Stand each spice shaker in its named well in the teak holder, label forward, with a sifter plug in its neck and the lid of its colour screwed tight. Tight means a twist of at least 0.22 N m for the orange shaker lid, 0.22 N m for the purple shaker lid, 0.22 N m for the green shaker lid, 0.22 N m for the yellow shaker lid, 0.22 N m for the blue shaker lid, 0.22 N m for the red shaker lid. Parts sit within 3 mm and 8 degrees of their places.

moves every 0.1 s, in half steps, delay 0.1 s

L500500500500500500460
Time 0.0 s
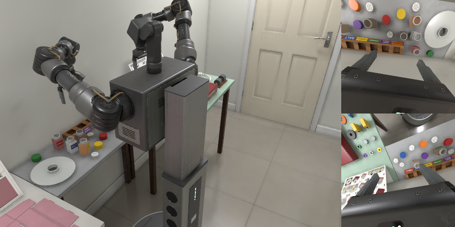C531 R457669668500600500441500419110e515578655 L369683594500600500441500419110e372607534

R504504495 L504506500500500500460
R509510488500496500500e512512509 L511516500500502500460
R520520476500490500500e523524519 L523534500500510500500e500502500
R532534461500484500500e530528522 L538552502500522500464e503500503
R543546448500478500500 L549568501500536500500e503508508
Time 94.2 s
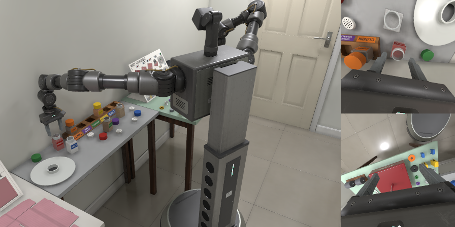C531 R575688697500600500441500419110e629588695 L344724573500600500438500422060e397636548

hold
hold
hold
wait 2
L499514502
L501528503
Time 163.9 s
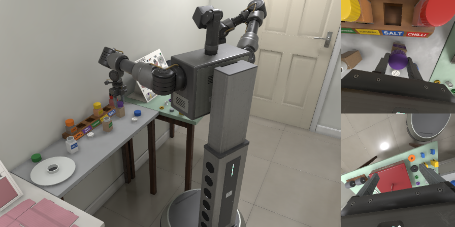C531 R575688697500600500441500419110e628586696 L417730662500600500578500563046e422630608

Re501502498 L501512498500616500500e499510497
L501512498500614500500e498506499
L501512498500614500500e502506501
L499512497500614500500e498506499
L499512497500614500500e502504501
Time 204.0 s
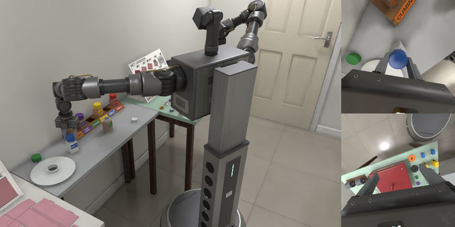C531 R576688697500600500441500419110e629587695 L365730568500600500597500476046e399633524

L499510497500596500500
L499508497500574500500
L499506497500544500500
L499504497
L499502497
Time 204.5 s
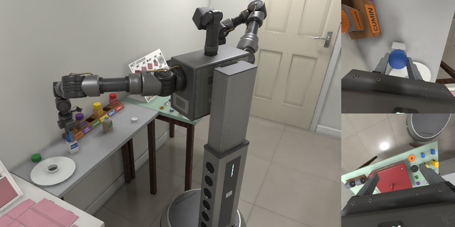C531 R575688697500600500441500419110e629587695 L365730568500600501563500422046e399632525

hold
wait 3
L500498500
L500496500500496500500
L500496500500474500500
L500496500500444500500
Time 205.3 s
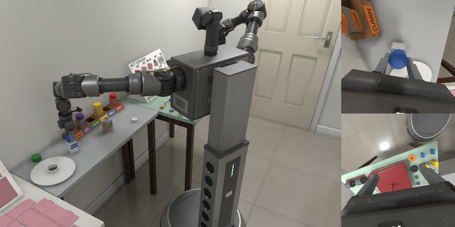C531 R575688697500600500441500419110e629587695 L365729567500600500565500424046e399632524

L502498501500416500500
L503500499500396500500
L502500501500388500500
L502500501500386500500e501504498
L502498501500384500500
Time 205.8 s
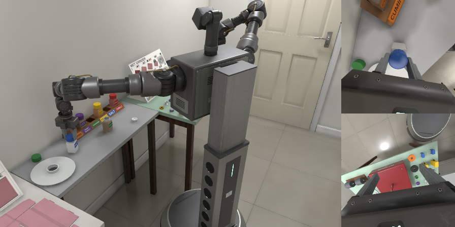C531 R575688697500600500441500419110e629587695 L365729567500600500600500497046e399634523

L502498501500384500500
L502500501500384500500
L500500500500384500500
L500500500500384500500
L500500500500384500500e500500500
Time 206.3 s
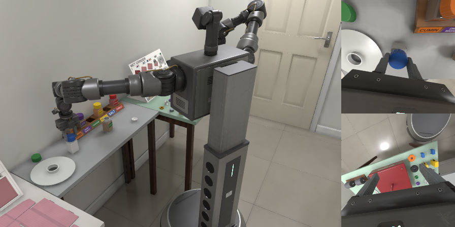C531 R575688697500600500441500419110e629587695 L365729568500600500552500585046e399636523

L502498501500384500500
L501498503500384500500
L501498503500384500500
L499500502500386500500
L497500501500384500500
